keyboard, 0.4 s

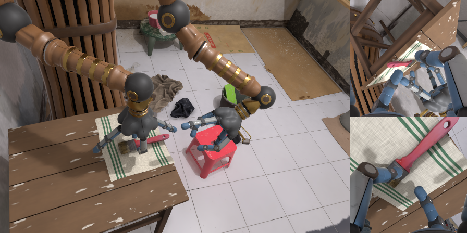R -29 762 480, 1 100 0, 39 0 -92, 40, tips 0 -30 179, 146 0 158, 0 30 179, -146 0 157. L 197 748 498, -71 65 -29, 38 0 -92, 39, tips 0 30 179, 146 0 158, 0 -29 179, -146 0 157. Camera 1540, 11 77 62, 99 -15 0

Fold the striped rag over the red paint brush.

R> a33 r1 s39 L> a40 f6 s7
